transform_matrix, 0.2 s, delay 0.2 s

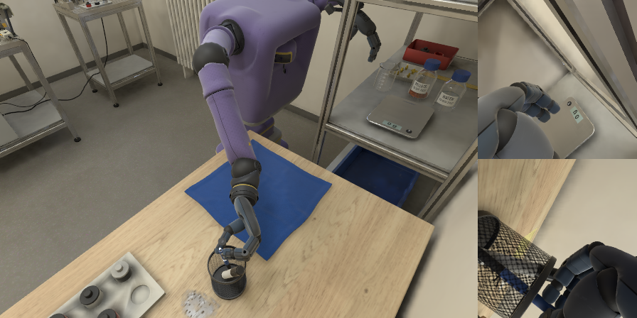R 567 -762 1022, -1 -99 -17, 100 -1 -1, 4, tips 16 20 106, 26 40 100, 7 40 100. L 469 -47 1175, 0 0 -100, -100 0 0, 83, tips 17 11 104, 26 -92 107, 7 -92 107. Camera 771 -931 1553, -49 52 -70, 74 67 -3
right matrix: -0.010 1.000 -0.009 0.567 0.166 -0.007 -0.986 -0.762 -0.986 -0.012 -0.166 1.022; gripper: 0.004; thumb: 0.016 0.020 0.106; index: 0.026 0.040 0.100; middle: 0.007 0.040 0.100
left matrix: 0.001 -1.000 -0.003 0.469 -1.000 -0.001 0.002 -0.047 -0.002 0.003 -1.000 1.175; gripper: 0.083; thumb: 0.017 0.011 0.104; index: 0.026 -0.092 0.107; middle: 0.007 -0.092 0.107

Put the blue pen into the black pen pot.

right matrix: -0.011 1.000 -0.009 0.566 0.166 -0.007 -0.986 -0.763 -0.986 -0.012 -0.166 1.018; gripper: 0.000; thumb: 0.017 0.038 0.101; index: 0.026 0.039 0.099; middle: 0.007 0.031 0.095
left matrix: 0.001 -1.000 -0.002 0.469 -1.000 -0.001 0.001 -0.047 -0.001 0.002 -1.000 1.175
